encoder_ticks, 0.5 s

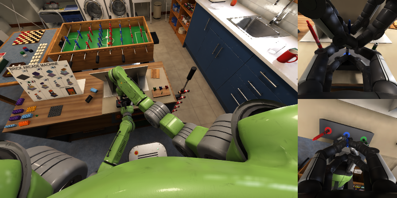R joints -35 15 50 38 133 129 -119, 507 97 887, 0 0 -100, 29 -96 0, 1, tips 19 -8 147, 18 9 147, -18 6 146, -18 -5 146. L joints -28 -29 17 95 108 36 -30, 512 103 831, 94 2 -34, 2 -100 0, 4, tips 19 10 146, 18 -10 147, -18 -5 146, -18 8 146. Torso joints 719. Base. Camera 98 -10 1549, 49 -8 -87, -16 -99 0
1654,2222,2613,2483,3565,3521,693,1,19,-8,147,18,9,147,-18,6,146,-18,-5,146,1734,1717,2245,3130,3278,2457,1706,4,19,10,146,18,-10,147,-18,-5,146,-18,8,146,719,0,0,2048

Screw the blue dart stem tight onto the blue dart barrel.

1640,2318,2449,2568,3544,3555,1481,0,19,1,143,18,-5,141,-18,-4,141,-18,4,141,1735,1717,2245,3130,3278,2457,1706,0,19,7,144,18,-4,145,-18,1,144,-18,2,144,719,0,0,2048
